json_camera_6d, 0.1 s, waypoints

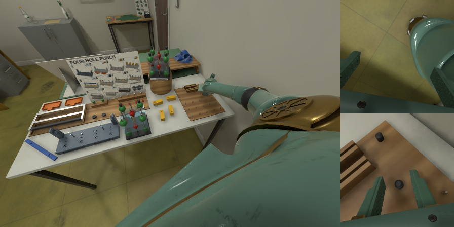R 263 -172 896, 14 -4 99, 98 17 -13, 40. L -293 611 365, 0 63 78, 79 -48 39, 110. Base. Head -38 51. Camera 1418, 0 -63 -78
{"right": {"position": [0.263, -0.172, 0.896], "rotation": [0.159, -0.985, -0.065, 0.978, 0.166, -0.129], "gripper": 0.040}, "left": {"position": [-0.293, 0.611, 0.365], "rotation": [-0.618, -0.611, 0.494, 0.786, -0.481, 0.388], "gripper": 0.110}, "base": [0.000, 0.000, 0.000], "head": [-0.666, 0.892]}

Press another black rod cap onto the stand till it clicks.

{"right": {"position": [0.262, -0.163, 0.908], "rotation": [0.158, -0.985, -0.067, 0.978, 0.166, -0.129], "gripper": 0.029}, "left": {"position": [-0.293, 0.611, 0.365], "rotation": [-0.618, -0.611, 0.494, 0.786, -0.481, 0.388], "gripper": 0.110}, "base": [0.000, 0.000, 0.000], "head": [-0.664, 0.892]}
